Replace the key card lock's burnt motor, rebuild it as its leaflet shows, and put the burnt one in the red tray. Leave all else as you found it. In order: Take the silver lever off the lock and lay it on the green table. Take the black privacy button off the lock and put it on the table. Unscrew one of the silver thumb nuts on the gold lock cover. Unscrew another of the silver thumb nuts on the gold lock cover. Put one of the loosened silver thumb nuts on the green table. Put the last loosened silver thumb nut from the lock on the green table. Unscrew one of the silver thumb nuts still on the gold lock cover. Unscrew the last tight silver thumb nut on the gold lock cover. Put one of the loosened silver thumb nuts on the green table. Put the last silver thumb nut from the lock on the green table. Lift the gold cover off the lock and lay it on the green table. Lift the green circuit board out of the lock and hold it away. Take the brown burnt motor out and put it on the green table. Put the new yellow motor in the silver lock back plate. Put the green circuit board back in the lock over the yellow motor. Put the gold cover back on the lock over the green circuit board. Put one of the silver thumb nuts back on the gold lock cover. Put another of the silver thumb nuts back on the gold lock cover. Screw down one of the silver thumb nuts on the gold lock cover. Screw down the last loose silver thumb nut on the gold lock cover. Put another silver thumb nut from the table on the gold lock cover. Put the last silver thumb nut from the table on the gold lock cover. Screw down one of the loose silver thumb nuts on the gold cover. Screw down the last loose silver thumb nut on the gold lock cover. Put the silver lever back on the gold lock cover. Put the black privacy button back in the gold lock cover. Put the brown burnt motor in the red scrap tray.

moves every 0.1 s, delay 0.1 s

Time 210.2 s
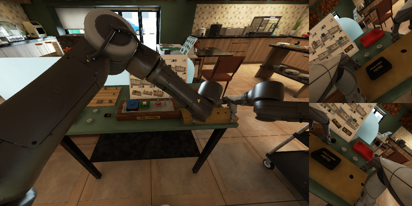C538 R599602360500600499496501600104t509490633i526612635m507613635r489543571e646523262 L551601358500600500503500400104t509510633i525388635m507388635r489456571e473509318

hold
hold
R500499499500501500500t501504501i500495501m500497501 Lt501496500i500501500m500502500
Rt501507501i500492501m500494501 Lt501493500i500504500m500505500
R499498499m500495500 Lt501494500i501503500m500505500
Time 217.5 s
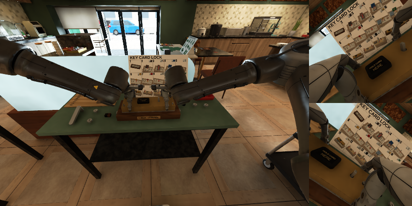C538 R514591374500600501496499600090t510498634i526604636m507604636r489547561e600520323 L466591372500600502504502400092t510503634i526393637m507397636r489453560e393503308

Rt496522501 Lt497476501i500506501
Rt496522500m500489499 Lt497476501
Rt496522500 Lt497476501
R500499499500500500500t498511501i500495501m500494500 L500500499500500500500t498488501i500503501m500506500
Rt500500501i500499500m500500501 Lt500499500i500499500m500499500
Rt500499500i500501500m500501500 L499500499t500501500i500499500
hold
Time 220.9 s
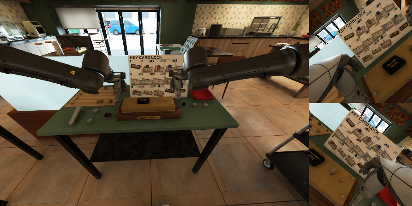C538 R531576377500600501484499599081t510502636i526597636m507601636r489544571e613512311 L451577372500600502492502400079t511495634i525400635m507399635r489457571e382498295

R551499508499482500500t498488498i500490500m500489500e532504468 L458499500499517500500t502489500i500511500m500511500
R551499507499482500500i500490501m500489501e526501470 L459499500499517500500t502489500i500511500m500511500
R551499507500482500500t499491499i500490500m500489500e522502473 L458499500500518501500t502490500i500510500m500511500
R552500507500482499500i500495500m500490500 L457499500500518501500t501492500i500510500m500511500
R552500507500482499500i500495500m500494500 L457499499499517500500t499500500i500501500m500501500
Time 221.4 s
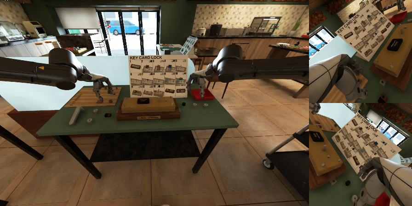C538 R559576381500600500452500588075t509490633i526581635m507583635r489544571e630515294 L429577373500600501460501408046t514479634i525417635m507417635r489457571e368502281

R551500507500481499500t500502501i500499500m500499500 L458501499499517500500t500493499i500505499m500504499r500500498
R548508507500481500500t500509502i500497499m499498499r500500499 L463510499500518501500t500501500i500503500m500503500r500500501
R542520506499482500500t500502501i500498500m500498500r500500501 L470521499500518501500t499500500i500501500m500501500r500500501
R527532505499485499500t500503500r500500501 L481530500499516501500t500492499i500504500m500504499r500500499e497518511
R511537503500488499500t501503499 L491534500500513501500t500500501i500501500m500501500r499500500e500516514
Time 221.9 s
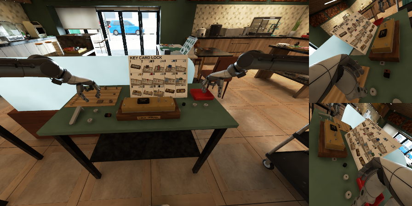C538 R584582385500600500426500567066t509495634i526577635m507577635r489543571e636520288 L409584373501600501433501426039t514476634i525422635m507422635r489457571e361509276

R502532501500493499500t501508500 L497530499500508500500t500497500i500502500m500502500r499500500e502512514
R500523499t502509500 L499521498t499503500i500499500m500499500r500500501e501508509
R500511499t502510500 L500510497
R500503499t502510500 L500503498
Rt502510500
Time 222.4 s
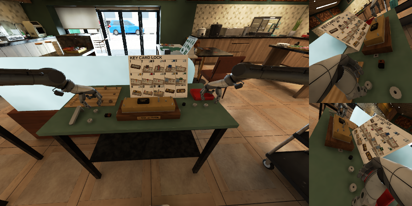C538 R585595386501600499421501561053t511507634i526576636m507577636r489544572e635525291 L408596372501600500426500433035t514474634i525423635m507423635r489457571e360514279

Rt502510500
Rt502511500 L500499499
Rt501506500
Rt501505500
R500501499t500505499i500498499m500497499r500500499 L500501498
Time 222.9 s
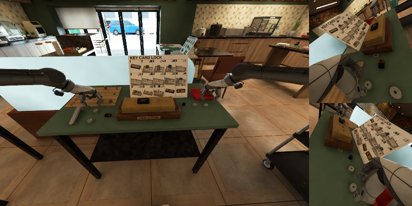C538 R585595386501600499421501561039t514521634i526576636m507577636r489544572e635525291 L408596373500600500426500432036t514475634i525423635m507423635r489457571e360514280

R500511498t500501500i500500499m500499500 L499511496
R500521498t500503500i500499500m500499500 L497520495500500501500
R500522498t500501500i500501500m500501500e498507506 L498522496
R500517498t500501500i500501501e498504504 L500517497
R500508498 L500508497
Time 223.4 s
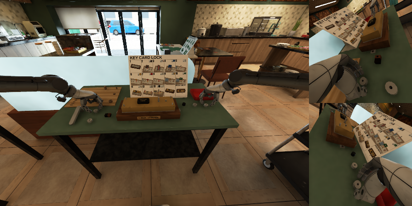C538 R585603385501600499421501561034t514525634i525576635m507576635r489544571e635528292 L407604371500600500426500432036t514475634i525423635m507423635r489457571e360517280

L500501498
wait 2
Rt500501500i500497499m500498500 Lt500499500i500501500m500501500
Rt501504500i500494499m500495500 Lt501496500i500504500m500504500
R499499499i500495500
Rt501504500i500496500m500495500 Li500504500m500504500
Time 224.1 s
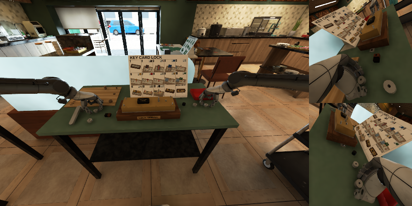C538 R585604385501600499421501561031t515527634i526574635m507574635r489544571e635528293 L407605371500600500426500432033t515474634i525425635m507424635r489457571e360517281

Rt501503500i500496500m500495500 Lt500497500i500504500m500504500
Rt500503500i500495500m500495500 L500500499i500504500
Rt501503500i500496500m500495500 Lt500497500i500504500m500504500
Rt501504500i500495500m500495500 Lt500497500i500504500m500504500
Rt500502500i500499500m500499500 Lt500497500i500505500
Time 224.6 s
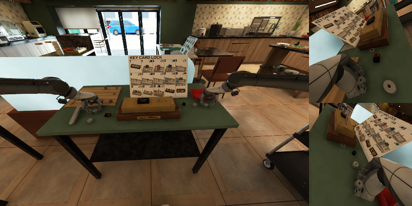C538 R585604385501600499421501561020t515531634i526567635m507567635r489544571e635528293 L407605371500600500426500432022t515469634i525431635m507430635r489457571e360517281

R500500499t501509498i499496499m499497498r500500498 Lt500501500i500501500m500499500
Rt501515495i499494497m499494496r500500497 Lt500494499i499502499m500502499r500500499
Rt501517495i499492497m499493497r500500497 Lt501487497i499505498m500505498r500500497
Rt501517495i498491497m500492497r500500497 Lt501488497
R500499499t501516495r500500497 Lt501489497i499506498m500505498r500500497
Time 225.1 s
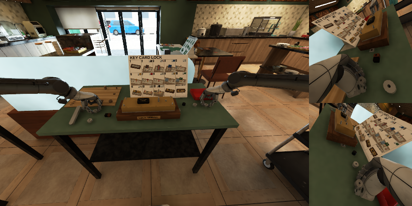C538 R585605385501600499421501561016t516533634i526566635m506565635r489544568e635528293 L407605371500600500426500432019t516467634i525433635m507432635r489457570e360517281

Rt501516495r500500497 Lt501489497i499507498m500506498r500500497
Rt501516495r500501497 Lt501489497r500500497
R500498499t501516495i499490497r500501497 L500498500t501488496r500500497
R500490499t501516495r500501497 L500490500t501488496m499506498r500499497
R500481499500499501500t501516495 L500481499t501488496r500499497
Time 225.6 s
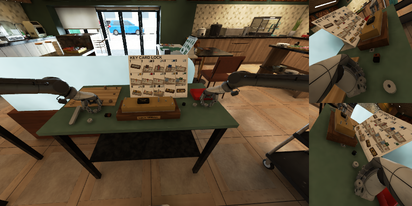C538 R585605385501600499421501561016t516533634i526566635m507565635r489544563e635528293 L407605371500600500426500432017t516467634i526433635m507433635r489456565e360517281

R500471498500497501500t501516495r500501498 L500473499500496500500t501487497i499507498r500499497e502488495
R500465499500495500500t501516495 L500469499500492500500t501487497r500499498e503484493
R500466500500490499500t501516495r500502499 L500468499500487500500t501487497i499507498e503483491
R500470500500485500500t501516495 L499471499500484500500t501486496i498508498m500507498r500498499e503483490
R498472500500482500500t501516495 L501473499500482500500t501485495m500508497
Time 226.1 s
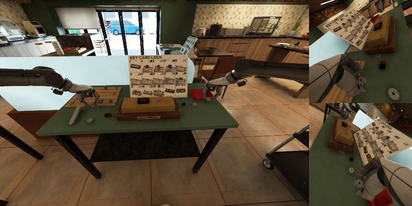C538 R585590385501600500416501554016t516533634i526566635m507565635r489546560e635524292 L407592371500600500434500425017t516466634i526434635m506433635r489455561e360511276

R496473499500481500500t501516495 L503474499500481500500t501485495
R488476498500481500500t501516495 L507476499500482500500t501485495
R482480498499482500500t501516495 L512479501500482500500t500485495e503496502
R476487498499482500500t501516495m500493497 L518486502500481500500t500485495
R474494499500482500500t501516495e481500524 L522493503500481500500t500485495
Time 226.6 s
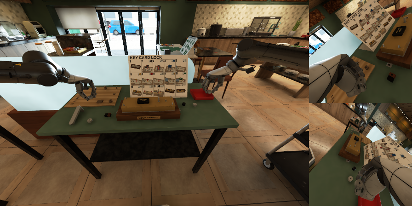C538 R580577385500600500403500522016t516533634i526566635m507565635r489547560e630524298 L410578372500600500463500407016t516466634i525433635m506433635r489453560e361504272

R473498499500481500500t500516495e480501523 L525496503501482500500t500485495
R474498498500482500500t500516495e480504524 L525498503501482500500t500486495
R474499498500482500500t500516495e479504523 L524499504500481500500t500486496
R473500497500482500500t500516495 L524499504500481500500t500485496
R472499498499482500500t500516495 L525499504501482500500t500485496
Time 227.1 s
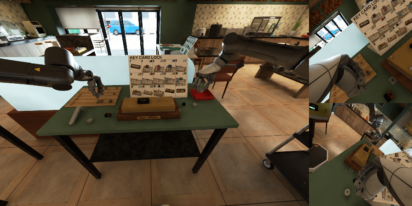C538 R566576384500600500401500488016t516533634i526566635m507565635r489547560e621524309 L422577374500600500498500400017t516466634i525434635m506433635r489453560e368501280

R471499498500482500500t500516495 L525499504501482500500t500485495
R471499498500482499500t500516495 L525499504500481500500t500485495
R472499498500482499500t500516495 L525499503500481500500t500485495
R472499498500482500500t500516495e469502521 L525499502500482500500t499485495e534489525
R472499497500482500500t500516495 L525499501500482500500t499485495
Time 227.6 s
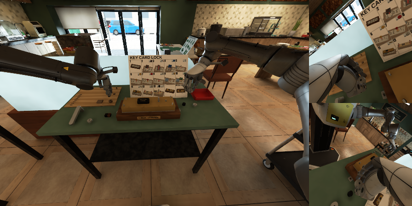C538 R551576384501600500411501455016t516533634i526566635m507565635r489547560e608527320 L436577376500600500532500405016t516466634i525434635m506433635r489453560e381497293

R472499497500482500500t500516495 L525499502500482501500t499485496
R471499497500482500500t500516495 L526500504500482501500t499485496
R471500498500482500500t500516495 L527501504500484500500t499485495
R471500498500483500500t500516495 L525503503500487500500t499485495
R471500497500485499500t501516495e464501513 L518507502500493500500t499485495
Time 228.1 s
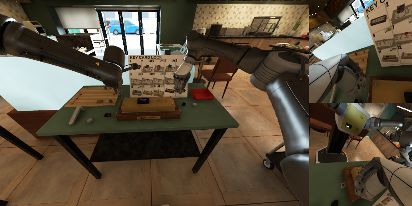C538 R536576383500600500431500428016t516533634i526566635m507565635r489547560e593528328 L450577378500600500561500421017t516466634i525434635m506433635r489453560e400493305

R472501497500489499500t501516495e467501511 L511509501t499485495
R478506497500494500500t501516495m499493498e478505507 L504506500500500500500t499485495
R487510498t501516495 Lt499486495
R495507498501500500500t500516495 L501499499t499486496
Rt500516495m500493497 Lt499486496
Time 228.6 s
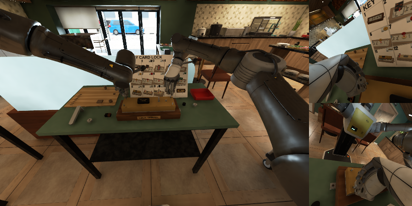C538 R523579382500600500444500417016t516533634i526566635m507565635r489547560e581529333 L455580379500600500567500425016t516466634i525434635m506433635r489453560e406494309

R501499499t500516495 Lt498485496
Rt500516495 Lt498485495
Rt500516495 Lt498485495
R500501498t500516495 L500501500t498485495
R500503498t500516495 L501502500t498485495
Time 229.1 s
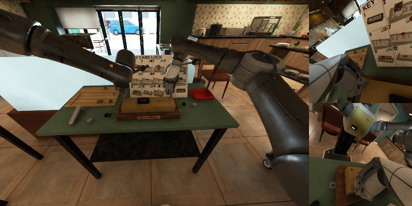C538 R523580382500600501444501417016t516533634i526566635m507565635r489547560e581530333 L455580379500600500566500425016t516466634i525434635m506433635r489453560e406494309

R500504499t500516495 L501503500t498485495
R500504499t500516495 L500504500t498485496
R500504498t500516495 L499504499t498485496e504502503
R500503498t500516495 L500504499t498485495
R500498498t500516495 L500499499t498485495
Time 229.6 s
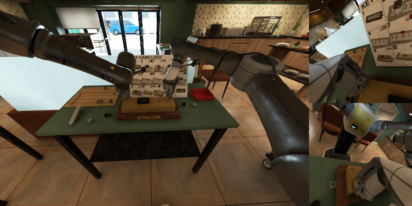C538 R523582382500600500444501417016t516533634i526566635m507565635r489547560e581531333 L456582380500600500566500425016t516466634i525434635m506433635r489453560e407495310

Rt500516495 Lt498485495
Rt500516495 Lt498485495
Rt500516495 Lt498485495
Rt500516495 Lt498485495
R500499499t500516495 Lt497485495
Rt500516495 Lt497485495
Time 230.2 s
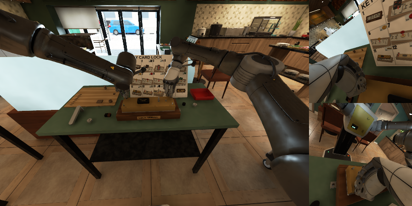C538 R523582382500600501444501417016t516533634i526566635m507565635r489547560e581531333 L456582380500600500566500425017t516466634i525434635m506434635r489453560e407495310

Rt500516495 Lt497485495
R500500499t500516496 L500500498t497485495
Rt500516496 Lt497485495
R500500499t500516495 Lt497485495
R499500499t500516495 L500500499t497485495
Rt500516495 L501501499t497485495
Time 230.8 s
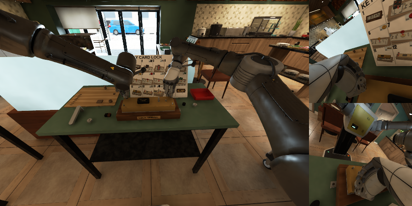C538 R523582382500600501444501417016t516533634i526566635m507565635r489547560e581531333 L456583379500600500566500425016t516466634i525434635m506434635r489453560e407495310

R500500498t500516495 Lt497485495
R500500497t500516495 L500500500t497485495
R501500497t500516495 L499500500t497485495
R501500498t500516495 Lt496485495
R501500499t500517495 L498500499t496485495
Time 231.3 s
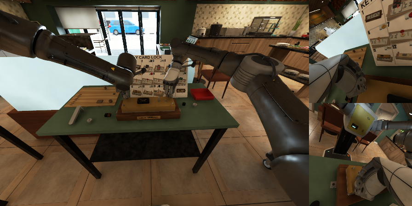C538 R523583382500600501444501417016t516533634i526566635m507565635r489547560e582532333 L456583380500600500566500425017t516467633i525434635m506434635r489453560e407495310

R501500500t500517495 Lt496485495
R501500500t500516495 L499501498t496484495m500506497
R500501500t500516495 Lt496484496
Rt500516495 Lt496484496
R500500499t500516495 L500500499t496484496
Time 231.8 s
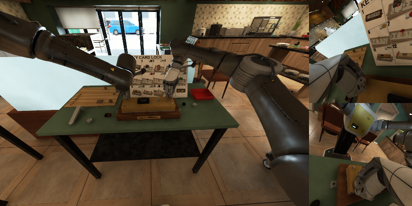C538 R523583382500600500444501417016t516533634i526566635m507565635r489547560e581532333 L456584379500600500566500425017t516467634i525435635m506434634r489453560e407495310

Rt500516495 Lt496484495
Rt500516495 Lt496484495
Rt500516495 Lt496484495
Rt500516495 Lt496485495
Rt500516495 Lt496485495
Rt500516495 Lt496485495
Rt500516495 Lt496485495
R501500498500501500500t500516495 L499500500500501500500t495485495
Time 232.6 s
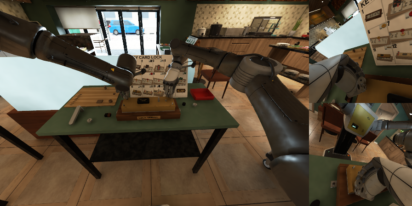C538 R523584382500600500444501417016t516533634i526566635m507565635r489547560e581532333 L456584379500600500566500425017t516467634i525434635m506434634r489453560e407495311

R502500498501502500500t500516495 L499500501500502500500t495485495
R502500499501503499500t500516495 L499500500500503500500t495484495
R501500499500505499500t500516495 L499500500500505500500t495483495i499506498m501505498
R501500499500508500500t500516495i497490497 L499500500500508500500t495483495
R501500499500511500500t500516495 L499500500500511500500t495484495
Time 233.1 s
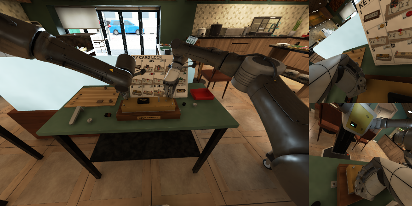C538 R523584382501600501440501420016t516533634i526566635m507565635r489547560e583532333 L456584380500600500563500422017t516468634i525435635m507434634r489453560e406496310

R501500499500516500500t500516496 L499500500501516500500t495483495
R501500499500522500500t500516495 L499499500501522500500t495483495
R501500499500529501500t500515495 L499499499500529500500t495483495m499504499
R501500499500536501500t500515495 L499500500500535500500t495483495i499505498
R502500499501538501500t499515495 L499500500500538499500t495482494
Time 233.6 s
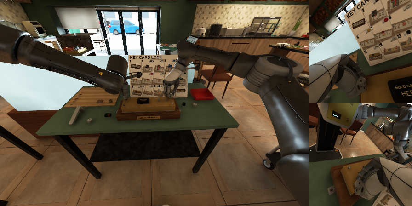C538 R523584382501600500416501446016t516533634i525567636m507565635r489547560e593531329 L456584380500600500532500405017t516468634i525435635m507434634r489453560e396499307

R502499499501539501500t499515495 L499500500500539499500t495482494
R502499499501539501500t499515495 L498499500501539499500t495482494
R502500499500539501500t499515495 L498500500501539499500t495483495
R502500499500539501500t499515496 L498500501500539499500t495483495
R502500499501539500500t499514496m500491496 L498500501500538499500t495484495m500505498
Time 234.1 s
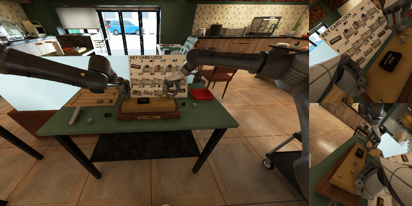C538 R524584383501600500401501514016t516534634i525567636m507566636r489547560e609525319 L456585380499600499462499407017t516467634i526434635m506434634r489453560e383504301

R502501499501538500500t499514496 L498500502501538499500t495484495i499507498
R501501498501538501500t499514496i498488496m499491496 L498500502501538500500t495484495
R501501498501538501500t499514496 L499499501500539500500t495484495
R501501499501539500500t499514496 L499499501500539500500t495485495
R501501499500539500500t498514496 L500500501500539499500t495485495
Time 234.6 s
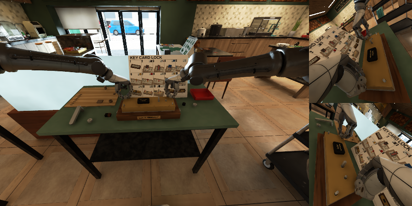C538 R524584383501600500434501575016t516534634i525568636m507566635r489547560e612515313 L455585380499600500411499454016t516466634i526434635m506435634r489453560e380513304

R501500499500539500500t498514495 L500500501499539499500t494486495i498509497
R501501499501539500500t498514495 L500500501499539500500t494486495
R501501499501538500500t498515495 L500500501500539500500t494486496
R500500499500538500500t498515495m500494497 L501500500500539500500t494487496
R500500499500539499500t498516496 L500500500500539501500t494487496
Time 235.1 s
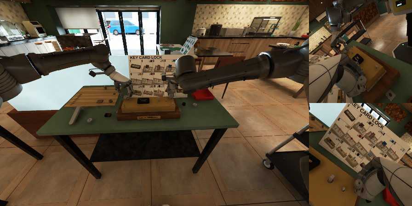C538 R524585383499600500500500600016t516533634i525566635m507564635r489547560e605515319 L455585380501600500403501524016t516465633i527433635m506434635r489453560e388529315

R500500499500539499500t498516496i499490497 L500500500500539501500t494487496
R500500499500536499500t498516495m500494498 L500500500500536501500t494487496
R500500499500522499500t498517495 L500500500500523501500t494487496
R500500499500508499500t498517495m499495498 Lt494488496i498510497
Rt498517495 Lt494488496
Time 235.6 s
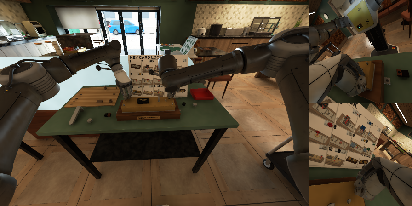C538 R525585383499600501558500581016t516532634i526565635m507564635r489547560e590514325 L456585380501600500435501576016t516465633i527432635m506433635r489453560e404534325

Rt498517495 Lt494488496
R500500499t498517495 L500499499500500500500t494488496
Rt498517495m500495498 Lt494488496
Rt498517495 Lt494487496
Rt498517495 Lt494487496
Rt498517495 Lt493487496
Rt498517495 Lt493487496
Rt498517495 Lt493487496
Rt498517495 L500499499t493487496i497511497
Rt498516495i498491497 Lt494488496i497510497
R500500499500499500500t499508498i499496499m500498499 L500500499500499500500t497494498i499505499m500503499
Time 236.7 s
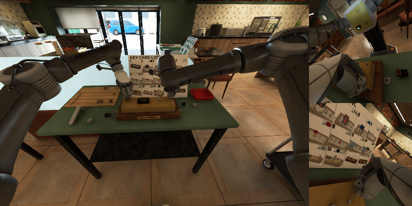C538 R525585382500600500559500581016t516532634i526565635m507564635r489547560e589514326 L456585380501600500436501577016t516465633i526433636m506434635r489453560e404534325

R500500499500498500500t500499500i501500500m500499500 L500500500500498501500t500499500i501500500m500499500
R500500499500495500500i500501500m500501500 L500500500500496501500t500501500i501499500
R500499499500492500500t500499500 L500499500500493500500
R500498499500489500500t500499500i499501500m500501500 L500498499500489500500t500501500i499499500m500499500
R500497499500484500500t500499500i500501500m500502500 L500497499501484500500t500502500m500499500
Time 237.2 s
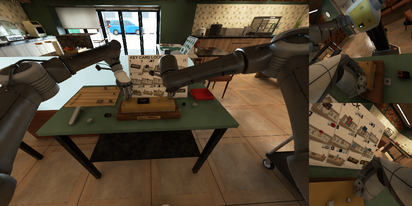C538 R524585382500600500551500586020t515530634i526568636m507565635r489547560e591514325 L456585380500600499429501571020t516467634i527430636m506432635r489453560e403534324

R500497499500474500500t499495500i500505500m500506500r500499501 L500497498501474500500t499505500i499495499m500494500r500501501
R500497499500463500500t499495500i500508499m500510500r500498505e531506486 L500498498500463500500t499506500i499494499r500502505e467492481
R500498499500456500500t499497500i500506500m500508500r500497507 L500498498500456499500i499496499r500503507
R501499499500453501500m500504500r500497507e533508483 L500498498501453499500i500499500r500502507e464484472
R501499499500453501500r500499506 L499499499501453499500r500501505
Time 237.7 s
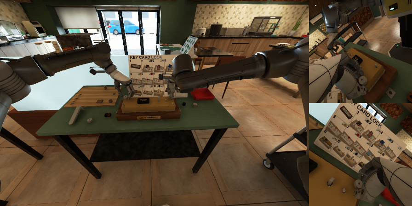C538 R524584383501600499492501600033t514526634i526576636m507575635r489544566e604516319 L456584380499600499401499517032t515473634i526424635m506425635r489456566e388530316

R501499499500454501500 L499499499501453499500t500501500r500500504e478473474
R501499500500456501500 L500499499501455499500
R501499500500459501500r500500501 L500498499502458499500
R501499501500461501500 L500498498502461500500e503467487
R501499500499461501500e497523511 L501499498501462500500
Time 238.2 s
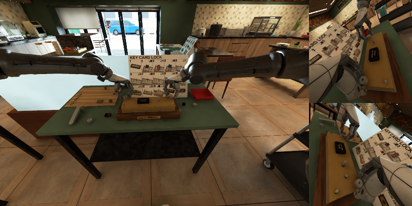C538 R524584383502600500422501562034t514526634i526576636m507575635r489544571e613517313 L455585381499600499421499439032t515473634i526425635m506425635r489456571e378516303

R500499499499461501500 L502500498501462500500e504492499
R500500499499459501500 L502500499501459500500
R499498499499456500500 L500499499501455500500
R499498498499453500500 L500499499501453500500
R499499498499453499500e458518527 L501499499501453501500e529494521
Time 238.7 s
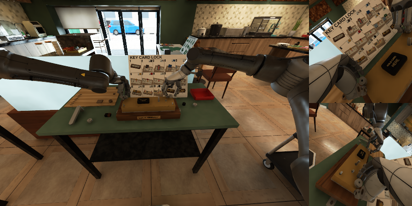C538 R524584383501600502401501490034t514526634i526576636m507575635r489543571e608530321 L455585380501600499487499401032t515473634i526425635m506425635r489456571e381509302

R499500498499453499500 L501499499501454501500
R499499498499454499500e447506524 L501498499501454501500e541490523
R499501498498462499500 L500500499500462502500
R499501498499473498500e464502513 L501501499500474502500
R499501498500485498500 L501501499500486502500
